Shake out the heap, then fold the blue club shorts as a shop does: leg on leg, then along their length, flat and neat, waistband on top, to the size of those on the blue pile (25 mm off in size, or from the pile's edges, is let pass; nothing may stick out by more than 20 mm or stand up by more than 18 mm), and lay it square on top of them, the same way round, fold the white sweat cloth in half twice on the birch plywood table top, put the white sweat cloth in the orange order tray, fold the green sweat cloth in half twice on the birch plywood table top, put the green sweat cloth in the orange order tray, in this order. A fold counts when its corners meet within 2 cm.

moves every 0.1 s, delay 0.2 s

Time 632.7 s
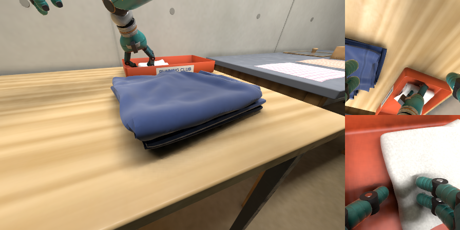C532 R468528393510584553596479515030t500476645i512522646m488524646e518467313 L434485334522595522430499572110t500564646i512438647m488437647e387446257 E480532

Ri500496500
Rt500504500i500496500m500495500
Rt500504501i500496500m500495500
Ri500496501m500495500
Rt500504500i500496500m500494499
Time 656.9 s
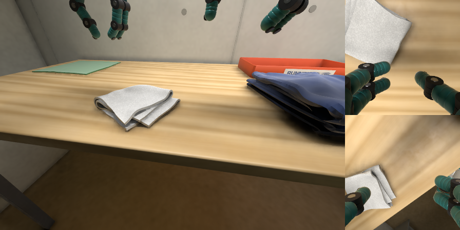C533 R527491304484598510556517419080t500451646i512548646m488548646e611435299 L468497331499600500401499517030t500524645i512477647m488477646e419446276 E480532

R512498497498507505500e519505481 L516509497500482500500
R509498498498506503500e514512490 L512507497500486500500
R508499498499505502500e510517495 L508506498500489501500
R506499499500504502500e510517496 L507505499500491501500
R506499499500503502500e508515496 L508505498500491500500
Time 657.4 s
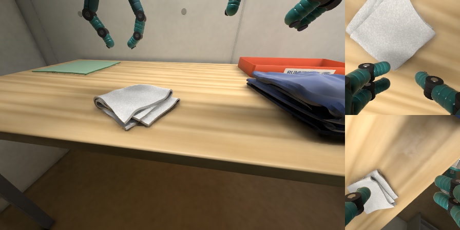C533 R533490302478597511545519413080t500451646i512548646m488548646e620439291 L475500330498600499401498487030t500524645i512477647m488477646e423447278 E480532

R507498498499504503500e509512492 L509505498500490500500
R508498498499505503500e511508488 L511507497499488500500
R509499498499506503500e512502484 L512507497499487500500
R508499498499505503500e511507487 L512507497500487500500
R508499497499505504500e510519491 L511508497500487500500
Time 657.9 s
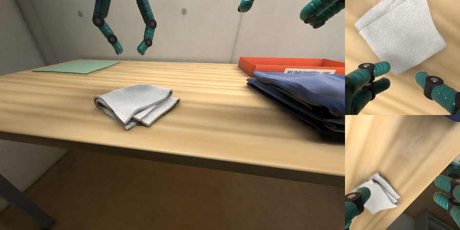C533 R537489301474596511536521409080t500451646i512548646m488548646e625444285 L481504328498600498406497467030t500524645i512477647m488477646e426448280 E480532

R509500498499506504500e508523493 L511509497500487501500
R509499499499507504500e510514488 L513508497500486501500
R509499498500506504500e510503482 L514509496500485500500
R508499497499506503500e512497480 L513510496500485500500
R507499498499506503500e510495481 L511508497500487500500
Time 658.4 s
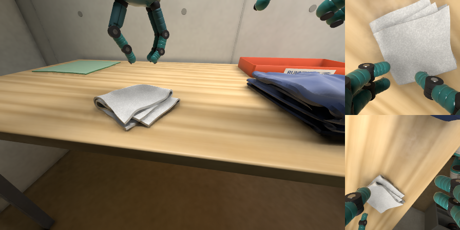C533 R542488300468594514523522405080t500451646i512548646m488548646e631452278 L488509326498600498419497441030t500524645i512477647m488477646e431451281 E480532

R507500499499505503500e508493481 L511509497500488501500
R506500499500505503500e508490480 L511508497500487501500
R505500498500504502500e506488482 L512509497500487500500
R503500499499502501500e505489487 L510508497500489500500
R501500500e502493494 L505504499500494500500
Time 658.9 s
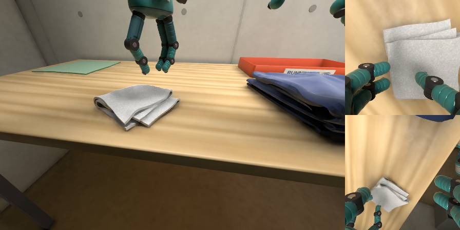C533 R545488299465592516514521403080t500451646i512548646m488548646e636448268 L494513324497600497434496425030t500524645i512477647m488477646e435453282 E480532

R500499500500501500500e501497498
Re501501500
R500500500500500500500
hold
hold
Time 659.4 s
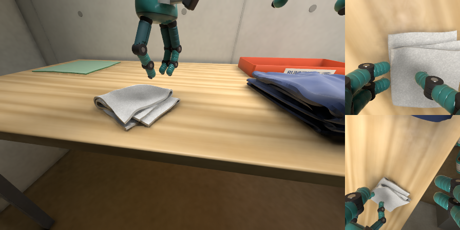C533 R545488299465592515513521403080t500451646i512548646m488548646e636446267 L495514324497600497438496422030t500524645i512477647m488477646e436453282 E480532

L502506501500499500500
L504512502500497500500
L505515503500497500500
L504513504501497500500
L502509502
hold
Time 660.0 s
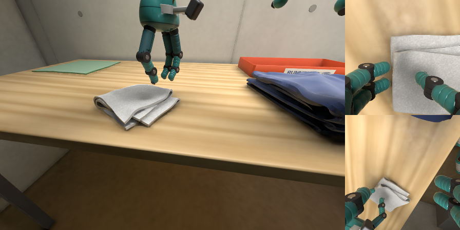C533 R545488299465592515513521403080t500451646i512548646m488548646e636446267 L497519325498600497441496419030t500524645i512477647m488477646e439457283 E480532

L500500500
hold
hold
L500502500
L500504500
L499506500
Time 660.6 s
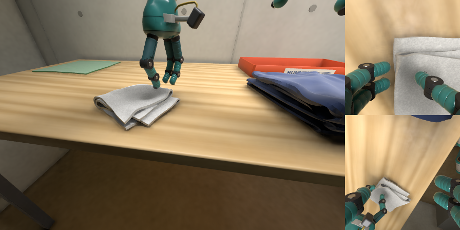C533 R545488299465592515513521403080t500451646i512548646m488548646e636446267 L497521326498600497442497419030t500524645i512477647m488477646e439457283 E480532

L499506500
L499506499500499499500e498500500
L500506499
L500504500
L500503500
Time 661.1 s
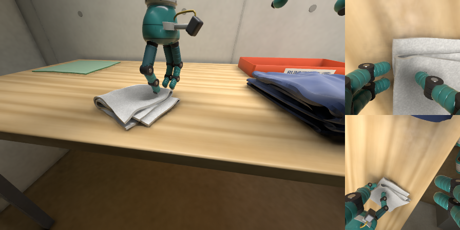C533 R545488299465592515513521403080t500451646i512548646m488548646e636446267 L497524325499600498443497418030t500524645i512477647m488477646e438458282 E480532

hold
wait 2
L500501500
L500503500
L500503500499501501500
L500503500
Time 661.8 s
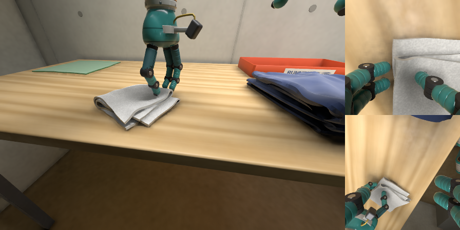C533 R545488299465592515513521403080t500451646i512548646m488548646e636446267 L497525325499600497443497418030t500524645i512477647m488477646e438459283 E480532

hold
hold
hold
Lt500496500i500505500m500504500
hold
Lt500496500i500505500m500504500
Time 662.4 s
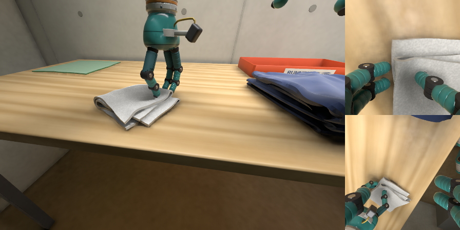C533 R545488299465592515513521403080t500451646i512548646m488548646e636446267 L497526325498600497442496419030t500524645i512477647m488477646e439459283 E480532

Lt500496500i500505500m500504500
Lt500496500i500505500m500504500
Lt500496500i500505500m500504500
Lt500496500i500505500m500504500
Lt500496500i500505500m500504500
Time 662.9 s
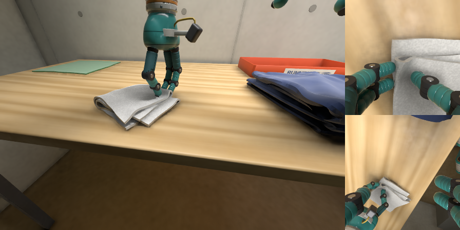C533 R545488299465592515513521403080t500451646i512548646m488548646e636446267 L497526325498600497442496419017t500518645i512485647m488483646e439459283 E480532

Lt500496500i500505500m500504500
Lt500496500i500505500m500504500
Lt500496500i500505500m500504500
Lt500495500i500506500m500505500
Lt500495500i500506500m500505500
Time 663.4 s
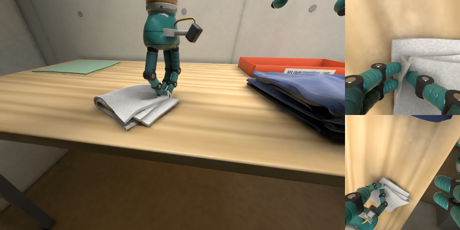C533 R545488299465592515513521403080t500451646i512548646m488548646e636446267 L497526325498600497442496419005t500512645i512492647m488489646e439459283 E480532

Lt500494500i500506500m500505500
Lt500498499i500506499m500506500
Li500506498m500507499
Li500504498m500508499
Lt500488495i500509495m500507496
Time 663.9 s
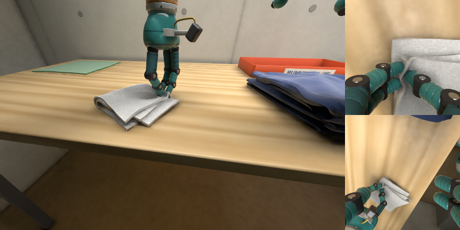C533 R545488299465592515513521403080t500451646i512548646m488548646e636446267 L497526325498600497442496419001t500512647i512495649m488493648e439459283 E480532

Lt500476489i500518491m500515492
Lt500466480i500525485m500523486
Lt500466478i500527484m500525485
Lt500467479m500524486
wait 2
L499493501500500498500
L498486501499500495500
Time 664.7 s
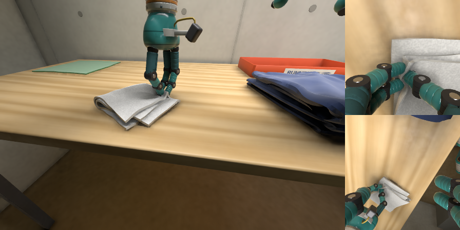C533 R545488299465592515513521403080t500451646i512548646m488548646e636446267 L497526325498600497442496419000t500510646i512496647m488495647e439459283 E480532

L497478502498499493500
L495474503497499491500
L490471506496498489500
L486471508494497489500
L484470509493497489500
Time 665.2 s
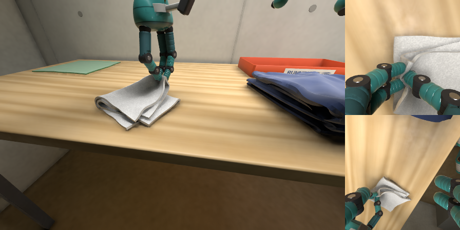C533 R545488299464592515513521403080t500451646i512548646m488548646e636446267 L495514327512599492443501418000t500510646i512496647m488496646e432457281 E480532

L483471508493497489500
L483471505493495490500e488491496
L483470503495494491500
L483469502496493492500
L483470501495493492500
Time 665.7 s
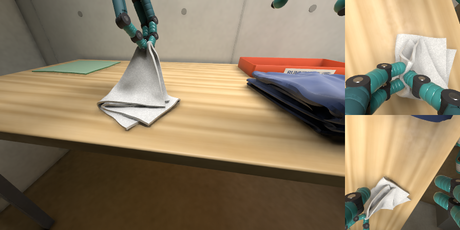C533 R545488299464592515513521403080t500451646i512548646m488548646e636446267 L485496330533593483451501413000t500510646i512496647m488496646e425453279 E480532

L484469500496493492500
L486469499496492493500
L488468498497492494500
L489468498498492494500
L489468497498492495500e487487492
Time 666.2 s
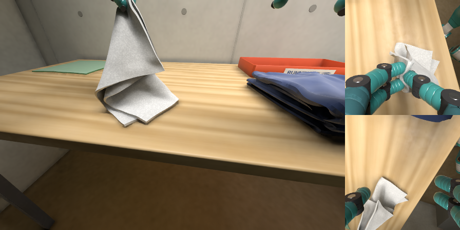C533 R545488299464592515513521403080t500451646i512548646m488548646e636446267 L478479330548586483465501406000t500509646i512496647m488496646e417449276 E480532

L490467496498491495500e487485492
L491467495499491495500
L491468495499492496500
L493470496499492496500
L495475496499493496500
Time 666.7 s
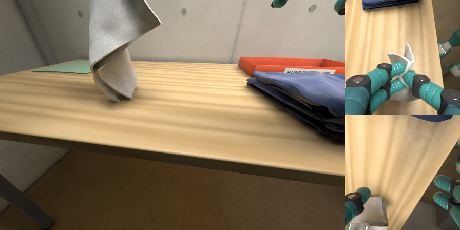C533 R545488299465592515513521403080t500451646i512548646m488548646e636446267 L473462328557582488479501402000t500509646i512496647m488496646e410442272 E480532

L496481496499495497500
L497486498499497498500
L498492499
hold
hold
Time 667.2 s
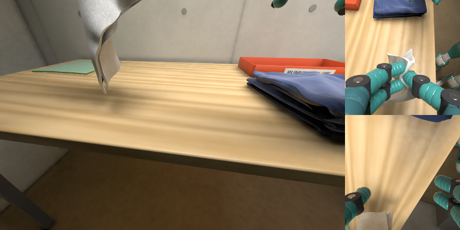C533 R545488299465592515513521403080t500451646i512548646m488548646e636446267 L471453327561579492487500401000t500509646i512496647m488496646e408439270 E480532

hold
hold
hold
hold
E507491
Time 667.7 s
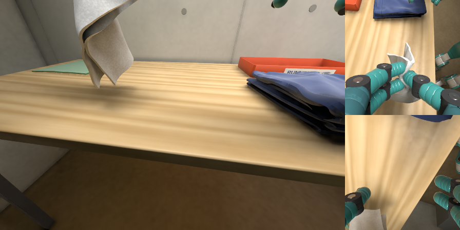C533 R545488299465592515513521403080t500451646i512548646m488548646e636446267 L471453327561579492487500401000t500509646i512496647m488496646e408439270 E480532

E525467
E551435
E572408
E581397
E572407
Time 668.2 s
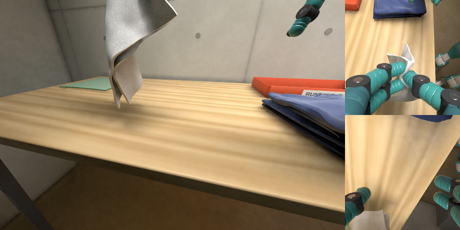C526 R549494297466592518505521402080t500451646i512548646m488548646e637452258 L477459330560579487479500402000t500509646i512496647m488496646e410445278 E490519

E549436
hold
hold
hold
hold
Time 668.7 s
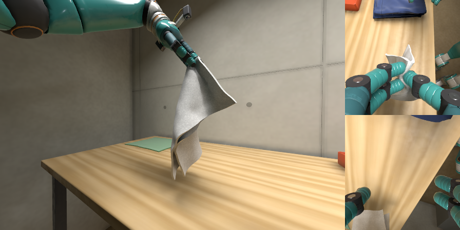C500 R569501279474592528472521406080t500451646i512548646m488548646e639459212 L513466334553579468448500415000t500509646i512496647m488496646e431452308 E505500

hold
hold
hold
hold
hold
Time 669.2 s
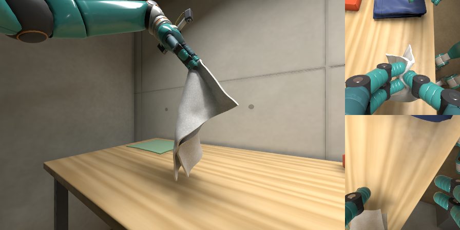C499 R569502273474592528471521406080t500451646i512548646m488548646e638460206 L513467329552579467447500415000t500509646i512496647m488496646e432453303 E505500

hold
hold
hold
hold
hold
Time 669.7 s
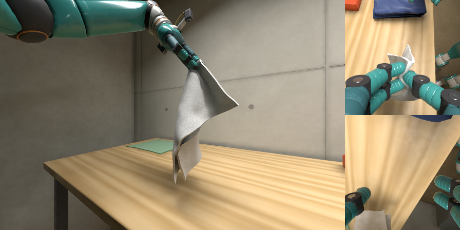C499 R569502273474592528471521406080t500451646i512548646m488548646e638460206 L513467329552579467447500415000t500509646i512496647m488496646e432453303 E505500

hold
hold
hold
hold
hold
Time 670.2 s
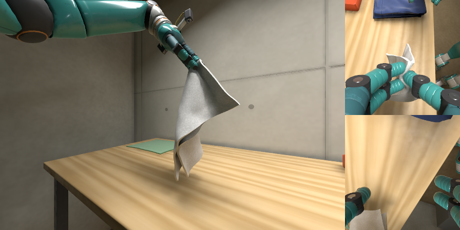C499 R569502273474592529471521406080t500451646i512548646m488548646e638460206 L513467329552579467447500415000t500509646i512496647m488496646e432453303 E505500

hold
hold
hold
hold
hold
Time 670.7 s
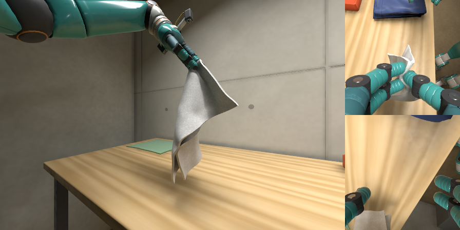C499 R569502273474592529471521406080t500451646i512548646m488548646e638460206 L513467329552579467447500415000t500509646i512496647m488496646e432453303 E505500

hold
hold
hold
hold
hold
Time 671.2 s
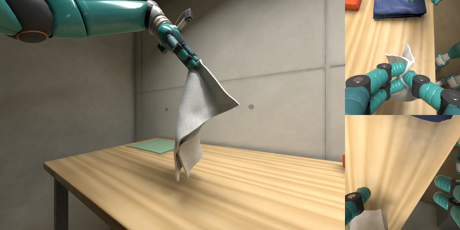C499 R569502273474592529471521406080t500451646i512548646m488548646e638460206 L513467329552579467447500415000t500509646i512496647m488496646e432453303 E505500

hold
hold
hold
hold
hold
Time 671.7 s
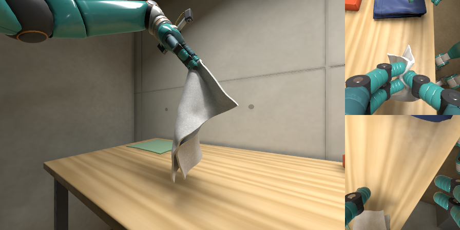C499 R569502273474592529471521406080t500451646i512548646m488548646e638460206 L513467329552579467447500415000t500509646i512496647m488496646e432453303 E505500

hold
hold
hold
hold
hold
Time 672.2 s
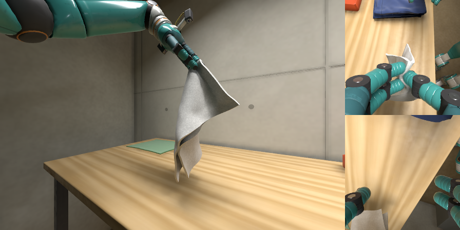C499 R569502273474592528471521406080t500451646i512548646m488548646e638460206 L513467329552579467447500415000t500509646i512496647m488496646e432453303 E505500

hold
hold
hold
hold
hold
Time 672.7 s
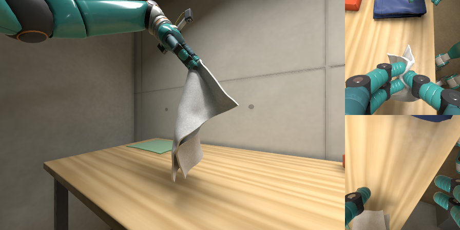C499 R569502273474592528471521406080t500451646i512548646m488548646e638460206 L513467329552579467447500415000t500509646i512496647m488496646e432453303 E505500

hold
hold
hold
hold
hold
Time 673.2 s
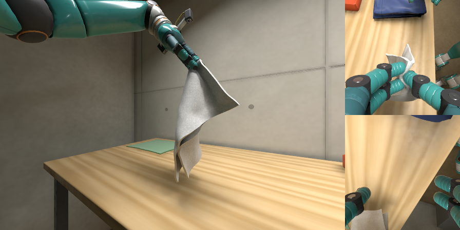C499 R569502273474592528471521406080t500451646i512548646m488548646e638460206 L513467329552579467447500415000t500509646i512496647m488496646e432453303 E505500

hold
hold
hold
hold
hold
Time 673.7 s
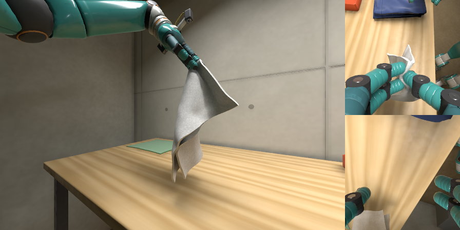C499 R569502273474592528471521406080t500451646i512548646m488548646e638460206 L513467329552579467447500415000t500509646i512496647m488496646e432453303 E505500

hold
hold
hold
hold
hold
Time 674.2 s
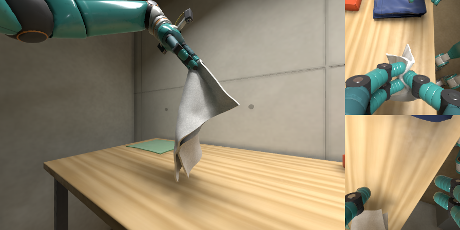C499 R569502273474592529471521406080t500451646i512548646m488548646e638460206 L513467329552579467447500415000t500509646i512496647m488496646e432453303 E505500

hold
hold
hold
hold
hold
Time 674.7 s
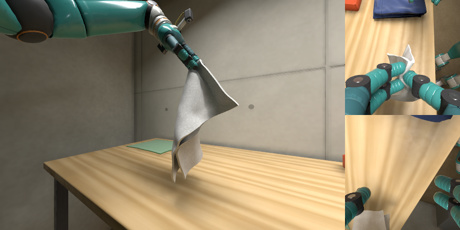C499 R569502273474592529471521406080t500451646i512548646m488548646e638460206 L513467329552579467447500415000t500509646i512496647m488496646e432453303 E505500

hold
hold
hold
hold
hold
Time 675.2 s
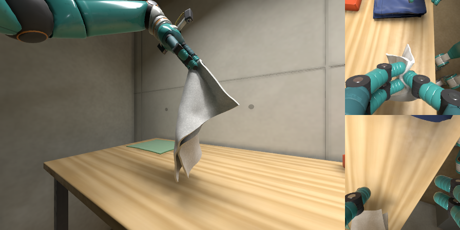C499 R569502273474592528471521406080t500451646i512548646m488548646e638460206 L513467329552579467447500415000t500509646i512496647m488496646e432453303 E505500

hold
hold
hold
hold
hold
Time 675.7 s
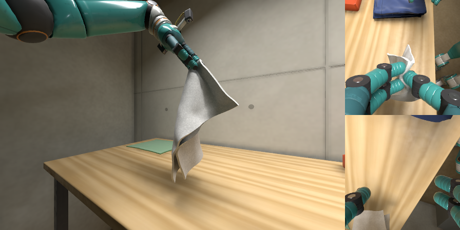C499 R569502273474592528471521406080t500451646i512548646m488548646e638460206 L513467329552579467447500415000t500509646i512496647m488496646e432453303 E505500

R499496505500499502500t500495500i500506500m500506500
R498492512499498505500t500492500i500508500m500508500
R497489518498498508500
R496487523497497510500
R494484527497496512500t500499500
